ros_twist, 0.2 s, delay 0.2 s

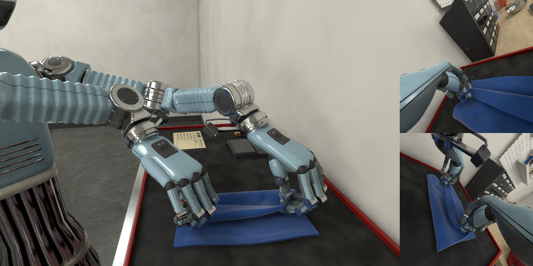R 628 159 996, 0 0 -100, 100 0 0, 0, tips 15 77 127, 24 92 127, 6 94 127, -11 90 122, -28 93 106. L 765 297 995, 0 0 -100, -100 8 0, 0, tips 15 -78 126, 25 -94 127, 7 -95 127, -11 -90 122, -28 -93 106. Camera 867 -100 1305, -59 71 -39, 77 63 -2

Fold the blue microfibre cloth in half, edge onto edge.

right_twist: {linear: {x: 0.000, y: 0.001, z: 0.000}, angular: {x: 0.00, y: 0.00, z: 0.00}}
right_gripper: {position: 0.037}
right_thumb: {thumb_x: 0.002, thumb_y: -0.049, thumb_z: 0.002}
right_index: {index_x: -0.006, index_y: 0.058, index_z: 0.000}
right_middle: {middle_x: -0.001, middle_y: 0.055, middle_z: -0.002}
right_ring: {ring_x: 0.000, ring_y: 0.037, ring_z: -0.003}
right_little: {little_x: 0.004, little_y: 0.032, little_z: -0.003}
left_twist: {linear: {x: 0.000, y: 0.001, z: 0.000}, angular: {x: 0.00, y: 0.00, z: 0.00}}
left_gripper: {position: 0.039}
left_thumb: {thumb_x: -0.004, thumb_y: 0.060, thumb_z: -0.002}
left_index: {index_x: -0.007, index_y: -0.056, index_z: 0.000}
left_middle: {middle_x: 0.002, middle_y: -0.035, middle_z: -0.001}
left_ring: {ring_x: 0.000, ring_y: -0.037, ring_z: -0.003}
left_little: {little_x: 0.004, little_y: -0.044, little_z: -0.003}
